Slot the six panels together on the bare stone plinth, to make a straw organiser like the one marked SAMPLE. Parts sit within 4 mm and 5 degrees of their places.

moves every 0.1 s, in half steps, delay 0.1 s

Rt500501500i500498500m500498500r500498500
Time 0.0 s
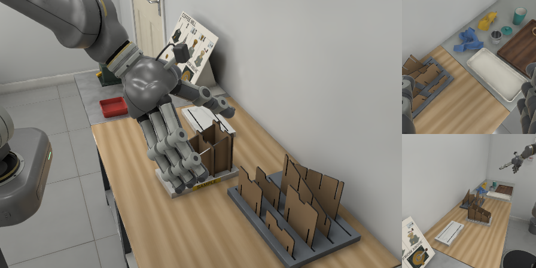C533 R501592396569570482462514408153t500408676i530590678m500590678r470590678e363512431

Rt500492495
Rt500508503i500483505m500483505r500483505
Rt500525509i500483505m500483505r500483505
Rt500525509i500483504m500483504r500483504
Rt500526507i500483503m500483503r500483503
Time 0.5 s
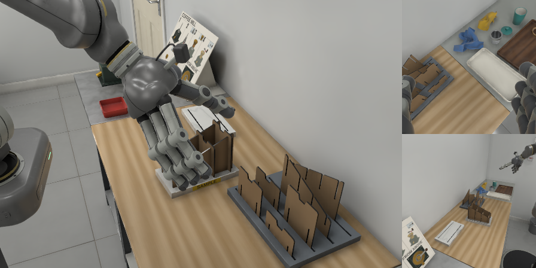C533 R501592396569570482462514408134t500418680i530575683m500575683r470575683e363512431

Rt500526505i500484502m500484502r500484502
Rt500526504i500485502m500485502r500485502
Rt500526502i500489500m500489500r500489500
Rt500527500i500492499m500492499r500492499
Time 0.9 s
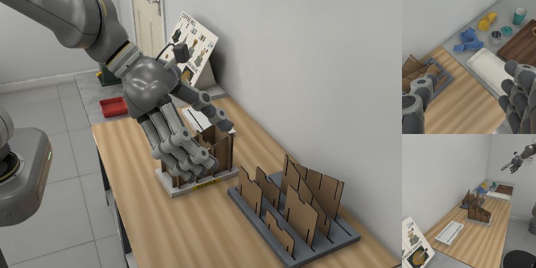C533 R501592396569570482462514408087t500447687i530557685m500557685r470557685e363512431

Rt500522498i500495499m500495499r500495499
Rt500519497i500495499m500495499r500495499
Rt500515496i500494499m500494499r500494499
Rt500514495
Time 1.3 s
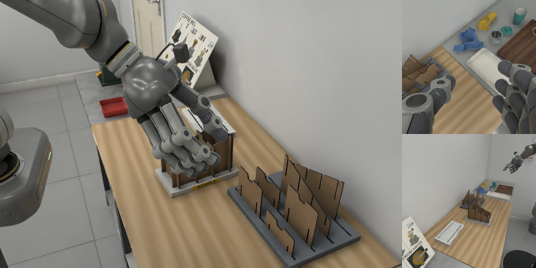C533 R501592396569570482462514408054t500472685i530549684m500549684r470549684e363512431

R508502507495494502500t500512494i500495498m500495498r500495498
R522506517489486507500t500511494i500496498m500496498r500496498
R539516527483476513500t500511493i500496498m500496498r500496498
R550530538475466514500t500510493i500495498m500495498r500495498
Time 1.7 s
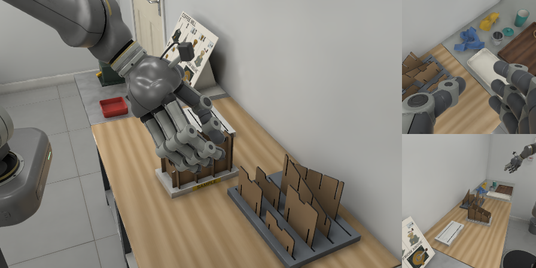C533 R504593398568571483469507405033t500486679i530543682m500543682r470543682e368511429

R559540543471462515500t500508494i500495498m500495498r500495498
R560544546471458515500i500495498m500495498r500495498
R561546548472456513500i500495498m500495498r500495498
R561548548471456510500
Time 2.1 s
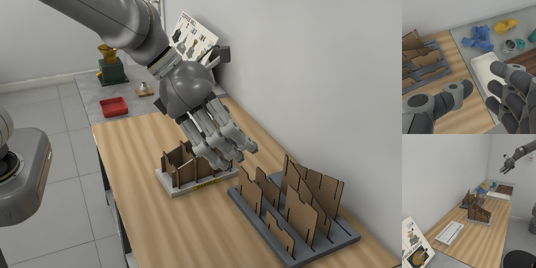C533 R517603408563576487500483401019t500495672i530537679m500537679r470537679e386510427

R561548548471456509500i500498499m500498499r500498499
R561548548471454509500
R562548546472454507500
R562550546472456507500
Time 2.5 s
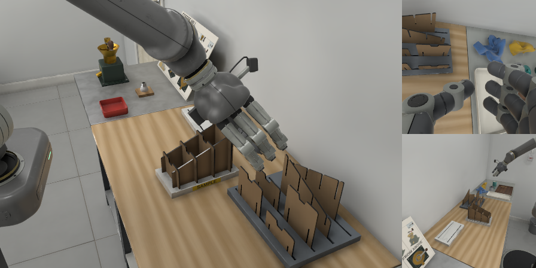C533 R531614419561579491535463414016t500495672i530534678m500534678r470534678e404513426

R561550548473454505500
R561550548471454504500
R560550546471454504500
R559550547471454502500
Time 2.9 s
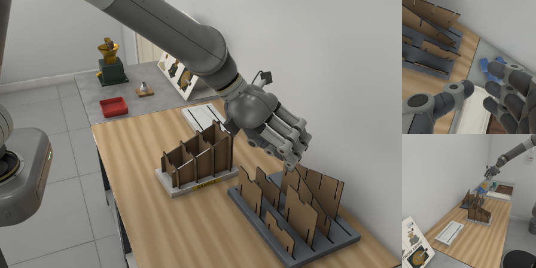C533 R547627431559581495567448446016t500495672i530534678m500534678r470534678e422519426

R560550546471454502500
R561550548471454502500
R562552546472454500500
R562552546472454500500
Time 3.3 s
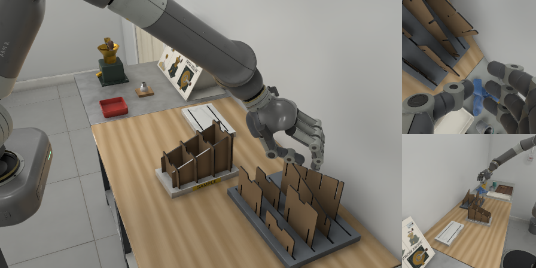C533 R561638442558581498580442486016t500495672i530534678m500534678r470534678e438529427

R560552546471454502500
R562552546471454502500
R561552544471456502500
R555550542474458501500
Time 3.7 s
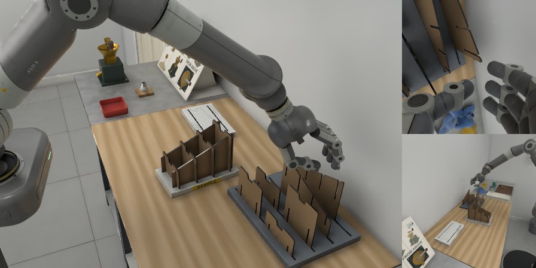C533 R573649451556583500581445523016t500495672i530534678m500534678r470534678e454543428

R544544536480466501500
R531536524485476501500
R519522513492486499500
hold
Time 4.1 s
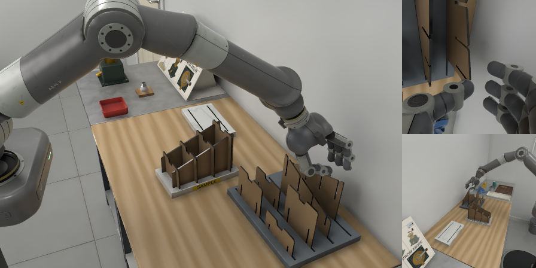C533 R582659458554584501573452548016t500495672i530534678m500534678r470534678e462554430

hold
R501498498500500500500
hold
hold
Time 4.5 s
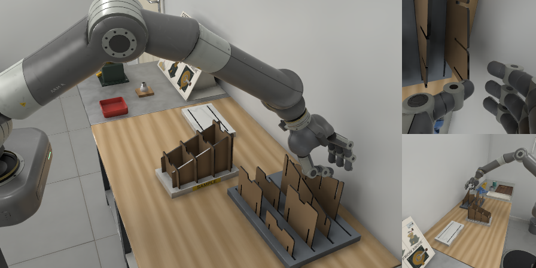C533 R582659458554584501573452549016t500495672i530534678m500534678r470534678e462554429

R501510498
R502524494
R504538495
R503542497
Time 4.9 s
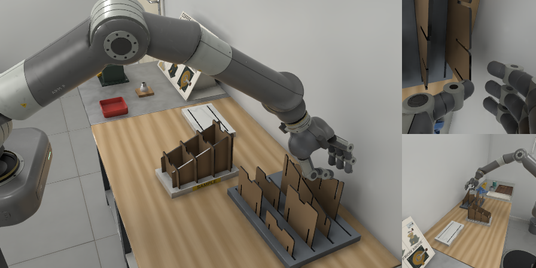C533 R583663457554584501573452549016t500495672i530534678m500534678r470534678e463557430

R501538498
R500528500
R500518500
R498508499
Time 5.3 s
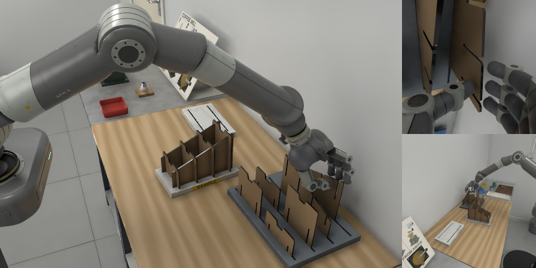C533 R583670457554584501573452549016t500495672i530534678m500534678r470534678e465560431

hold
hold
Rt500502499i500498500m500498500r500498500
Rt500510493i500493502m500493502r500493502
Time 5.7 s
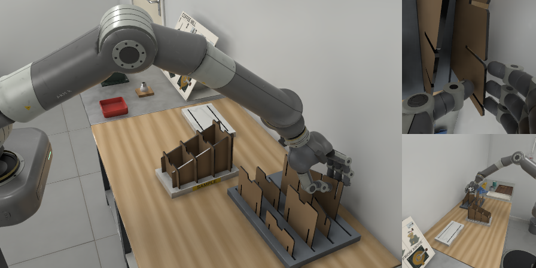C533 R583671457555584501573452549016t500495672i530534678m500534678r470534678e465560431

hold
Ri500493502m500493502r500493502
Ri500491500m500491500r500491500
Ri500490499m500490499r500490499
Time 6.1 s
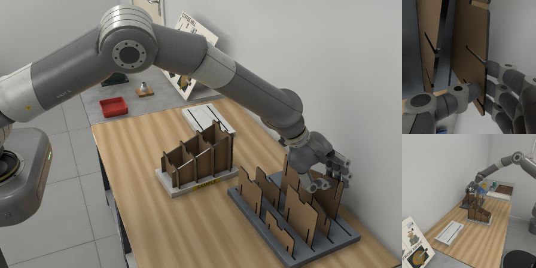C533 R583671457555584501573452549000t500504665i530526680m500526680r470526680e465560431

Ri500489499m500489499r500489499
Rt500501501i500490499m500490499r500490499
Rt500501502i500489498m500489498r500489498
Rt500502502i500489497m500489497r500489497
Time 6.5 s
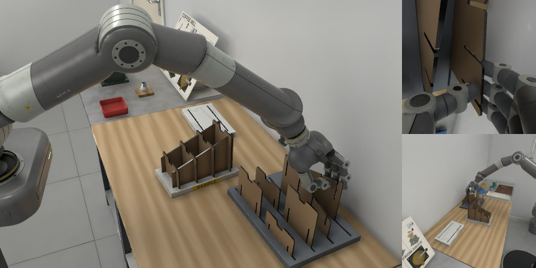C533 R583670457555584501572452549000t500502667i530520681m500520681r470520681e465560431

Rt500504502
Rt500506501m500490497r500490497
Rt500507499
R500502500
R500482500e496492488
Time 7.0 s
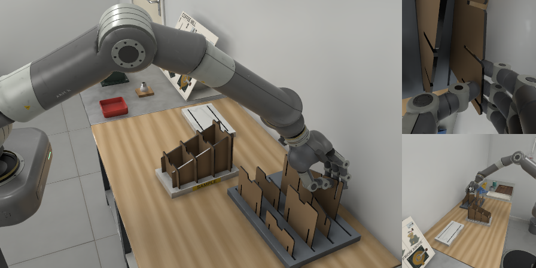C533 R583670457555584501572452549000t500504669i530521681m500521682r470521682e465560431

R496460505
R483448530
R464454562502502501500
R452470583
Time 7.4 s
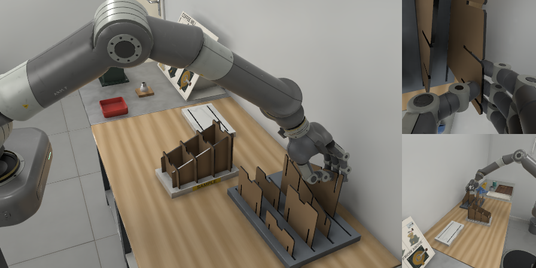C533 R580662462555584501573452549000t500504669i530521681m500521682r470521682e461553433

R448482588
R448490589500502500500
R447492591502502501500
R444496592501502503500
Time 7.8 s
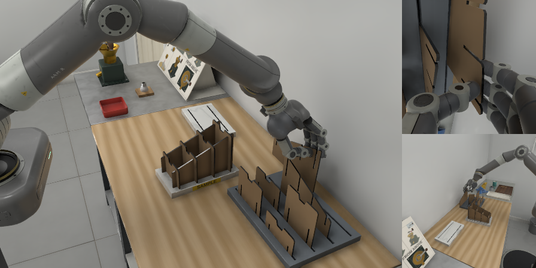C533 R568658482555584501573451548000t500504669i530521681m500521682r470521682e454547446

R446496589
R445500591502502501500
R447500591502502501500e476498547
R445500591e479502546
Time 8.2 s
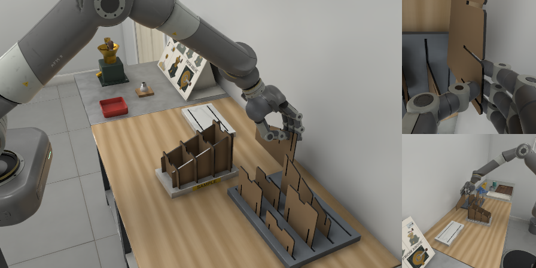C533 R556658502554584502574451546000t500504669i530521681m500521682r470521682e449545458

R446500589
R446502589502502501500
R447504591
R447502591
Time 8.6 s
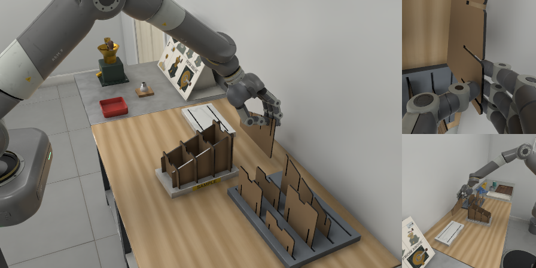C533 R544658523554584501575451545000t500504669i530521681m500521682r470521682e443546469

R448502589502502501500
R445504591
R445504591
R445504591502502501500
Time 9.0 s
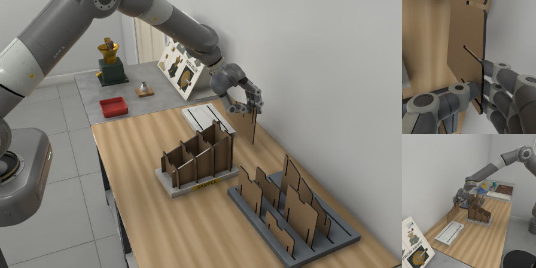C533 R532659543553584501576451544000t500504669i530521681m500521682r470521682e438550481

R446506589
R451506586
R454508577502500501500e488532538
R463510559e491526529
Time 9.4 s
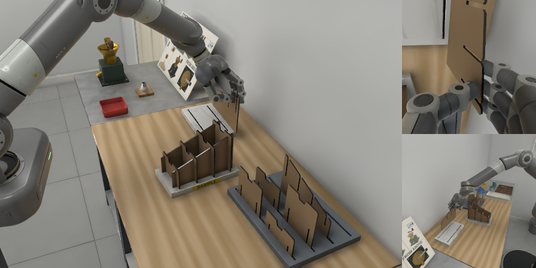C533 R521661563553585501576452542000t500503669i530521681m500521682r470521682e434557491

R477510540e494522523
R489506519
hold
hold
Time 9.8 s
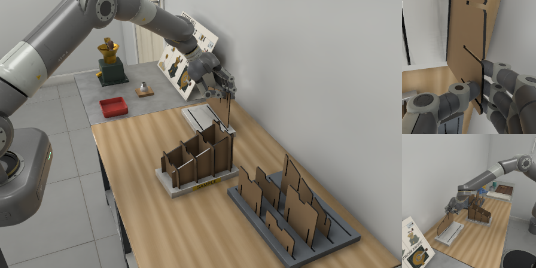C533 R516663571553585501577452542000t500503669i530521681m500521682r470521682e433560494

R501498498
hold
R502502501503500499500
R503506499505502498500
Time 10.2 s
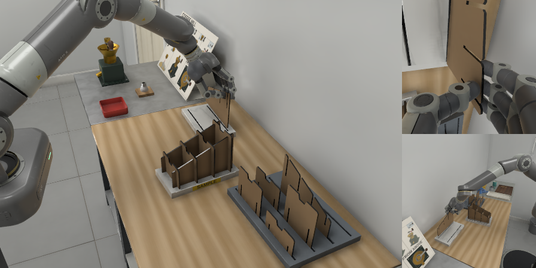C533 R516663570553585502577451542000t500503669i530521681m500521682r470521682e433560494

R501510498
R501512498
R501514498
R501512496
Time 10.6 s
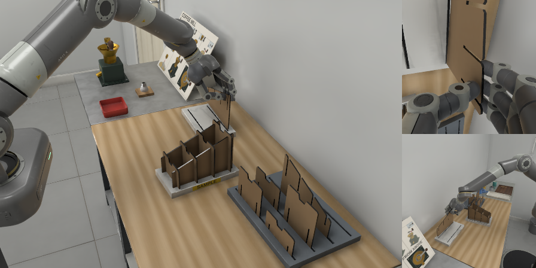C533 R517665570554584503576450540000t500503669i530521681m500521682r470521682e433561494

R501510498498500499500
R499510497
R497510501496500499500
R499508504
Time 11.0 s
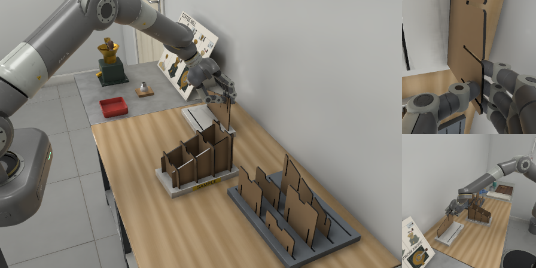C533 R517668570554584502576450541000t500503669i530521681m500521682r470521682e433563496

R498506506495500496500
R497504508495500496500
R498502506496500499500
R500500500
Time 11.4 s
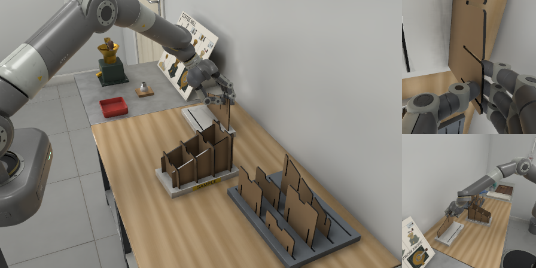C533 R516669571556583499575450543000t500503669i530521681m500521682r470521682e432565498

hold
hold
Rt500489503i500510500m500510500r500510500
Rt500485504i500509500m500509500r500509500
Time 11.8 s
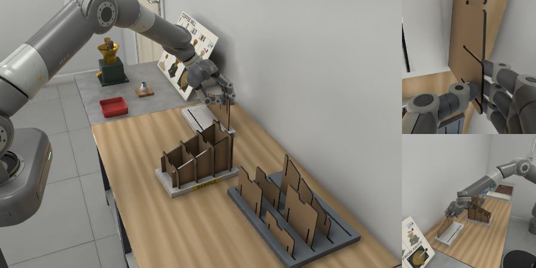C533 R516669571556583498575450543000t500503669i530522681m500522682r470522682e432565498

Ri500508499m500508499r500508499
Ri500508499m500508499r500508499
Rt500501500i500506498m500506498r500506498
Rt500505499i500504498m500504498r500504498
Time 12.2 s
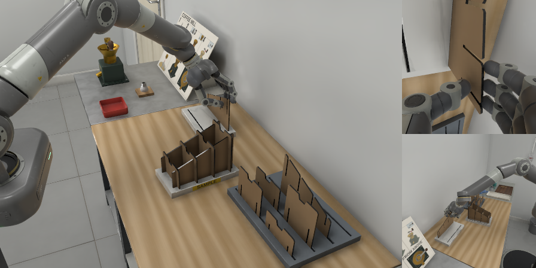C533 R516669571556583498575450543019t500490673i530531681m500532681r470532681e432565498

R500500500
Rt500504499m500501499r500501499
hold
Rr500500499
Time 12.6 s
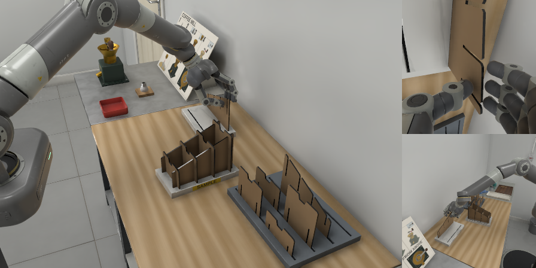C533 R516669571556583498575450543016t500495672i530534679m500535679r470534678e432565498

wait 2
R500478500
R501454496502502501500
R506442483511510504500
R514446469521520506500
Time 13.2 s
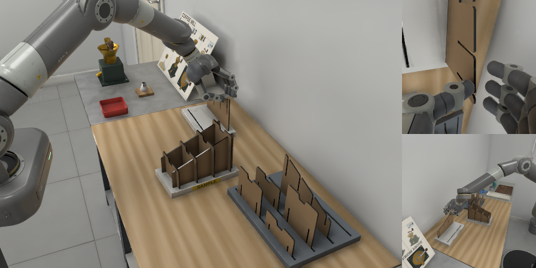C533 R517660569554584500578449536016t500495672i530534679m500535679r470534678e431560495

R522462457531528509500
R524476451534534511500
R526484448534538511500
R524488447534540511500
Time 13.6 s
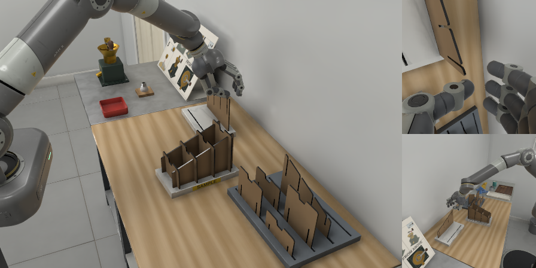C533 R522655560550586508586450505016t500496672i530534679m500535679r470534678e434550484

R524492447534540511500
R526492446533540510500
R526494446531542509500
R525494445531542509500
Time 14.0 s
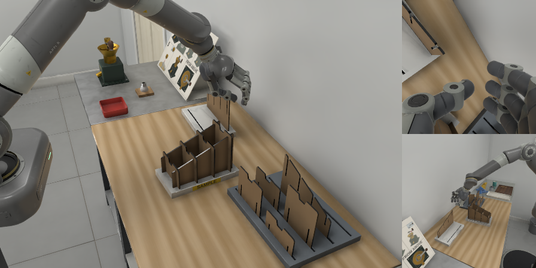C533 R527653548547587514585460465016t500496672i530534679m500535679r470534678e436544475

R525496443528542510500
R527494444526544510500
R527496444526544510500e509486469
R525496445525544507500e509488471
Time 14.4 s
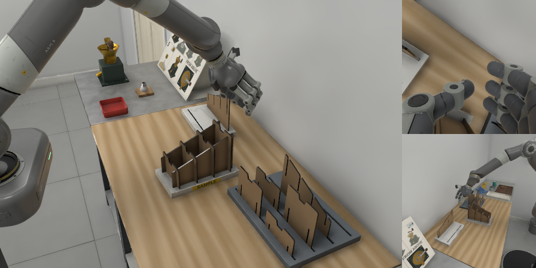C533 R534652534547587517566479428016t500496672i530534679m500535679r470534678e437540468

R525498443523546508500e503490480
R527498444523548508500
R527498444521548508500
R526498441518548509500
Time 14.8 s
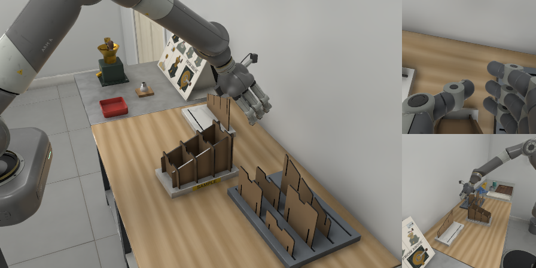C533 R539652523547587515539495408016t500496672i530534679m500535679r470534678e438538465

R527498444518548509500
R526500446516548508500
R526500446512550509500
R526500446510550508500
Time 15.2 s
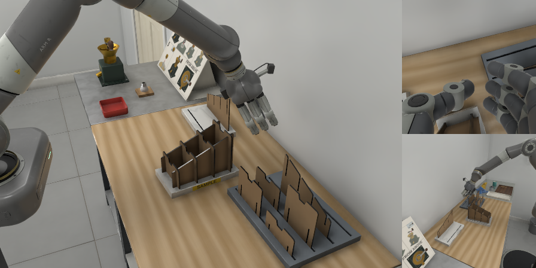C533 R546652508545589507497510401016t500496672i530534679m500535679r470534678e439539465

R528500446508550507500
R527500444505552508500
R526502446504552508500i500500499
R528502448502552507500e522532517
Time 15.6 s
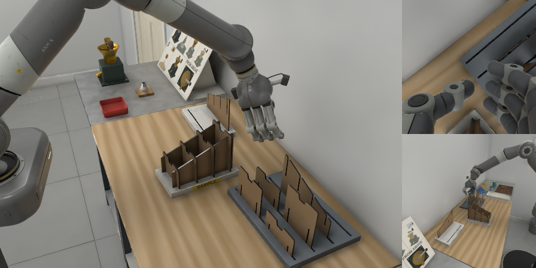C533 R551652497541591496462513408016t500496672i530534679m500535679r470534678e441543468

R528504448497552508500e527540519
R528506446495552509500i500501500
R527508450491552507500
R526510452487550506500
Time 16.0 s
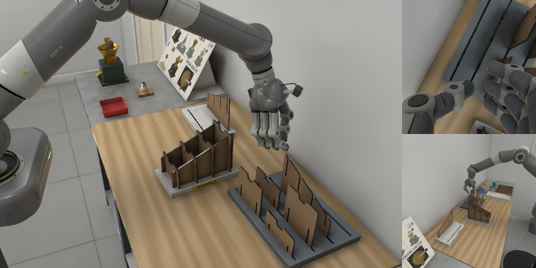C533 R557653485530593478427507431016t500496672i530534678m500535679r470534678e448554472

R526516458485546505500
R522522463486540503500
R514530473490526503500
R507534486495514502500
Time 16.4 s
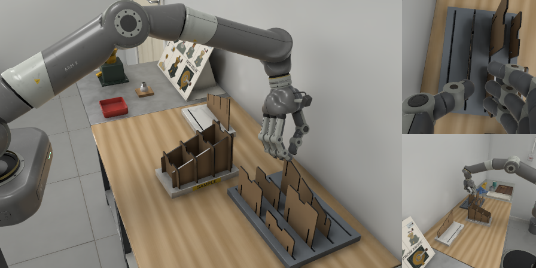C533 R561658477517591463410499455016t500496672i530535678m500535679r470534678e457571475

R502522494
hold
hold
hold
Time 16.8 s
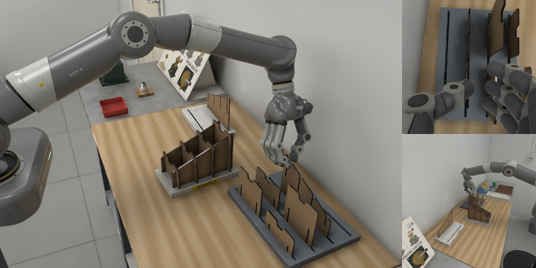C533 R561661476516591461409498458016t500496672i530535678m500535679r470534678e458574475

Rt500488504i500491500m500490499r500491500
Rt500483504i500491501m500490500r500491501
Rt500483503i500491500m500490500r500491500
Rt500485502i500492500m500492500r500492500
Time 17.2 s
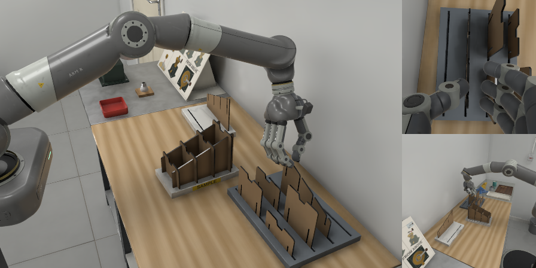C533 R561661476516591461409498458020t500483675i530527679m500526679r470526679e458574475

hold
hold
hold
Rt500499500
hold
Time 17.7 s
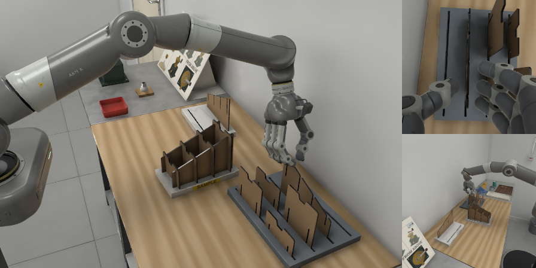C533 R561661476516591461409498458024t500474676i530521678m500520678r470521678e458574475

hold
R499516497499500497500
R499532497
R498542499
R500542500
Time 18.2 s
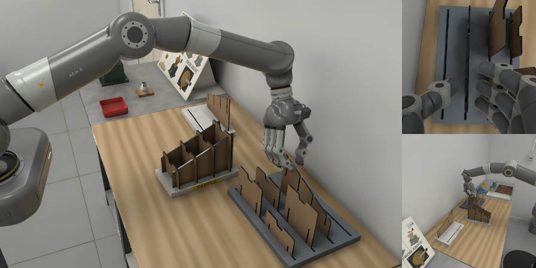C533 R561667476517590461409499458024t500474676i530521678m500520678r470521678e458576476

R500534500
R500524500
R500514500
hold
